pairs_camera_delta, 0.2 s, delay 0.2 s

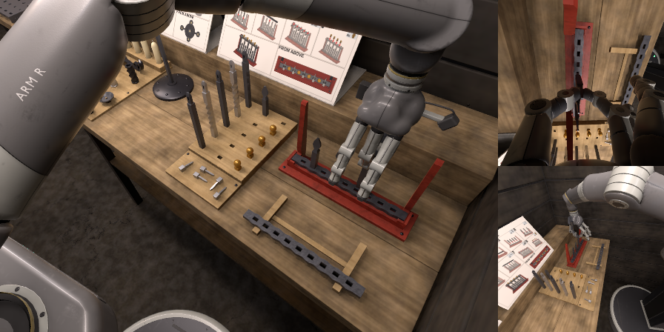R 252 -21 638, 0 66 75, -63 58 -51, 0, tips 0 -12 175, 30 95 176, 0 10 177, -30 95 176. Base. Camera 668, -6 -61 -79

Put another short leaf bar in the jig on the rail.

position x=-1 y=+1 z=+1 rotation rx=+0.2 ry=+0.1 rz=-0.1 thumb thumb_x=+0 thumb_y=+21 thumb_z=-12 middle middle_x=+0 middle_y=-35 middle_z=-21 ring ring_x=+0 ring_y=+0 ring_z=+0 | base forward=+0 left=+0 turn_left=+0.0
